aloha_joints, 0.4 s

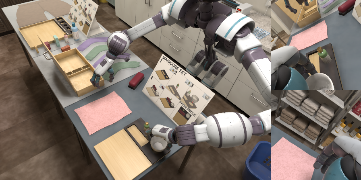R joints 71 34 -40 115 32 -98 47, 732 -128 174, 0 0 -100, 100 0 0, 66, tips 21 15 153, 30 101 155, 6 101 155. L joints 97 69 -84 99 111 -55 -53, 669 337 89, 0 -1 -100, -31 95 0, 83, tips 22 -5 154, 30 -109 155, 5 -109 155. Torso joints 463. Base. Camera 1104 684 1064, -41 -54 -73, -82 57 3
[1.689, 1.204, -1.460, 1.731, 1.946, -0.960, -0.929, 0.70, 0.022, -0.005, 0.154, 0.030, -0.109, 0.155, 0.005, -0.109, 0.155, 1.240, 0.587, -0.702, 2.005, 0.553, -1.708, 0.814, 0.55, 0.021, 0.015, 0.153, 0.030, 0.101, 0.155, 0.006, 0.101, 0.155, 0.463, 0.000, 0.000, 0.000]

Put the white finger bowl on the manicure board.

[1.691, 1.194, -1.458, 1.717, 1.939, -0.969, -0.930, 0.57, 0.021, -0.018, 0.154, 0.029, -0.100, 0.155, 0.006, -0.104, 0.155, 1.239, 0.587, -0.702, 2.004, 0.554, -1.707, 0.814, 0.56, 0.021, 0.014, 0.153, 0.030, 0.101, 0.155, 0.006, 0.102, 0.155, 0.463, 0.000, 0.000, 0.000]
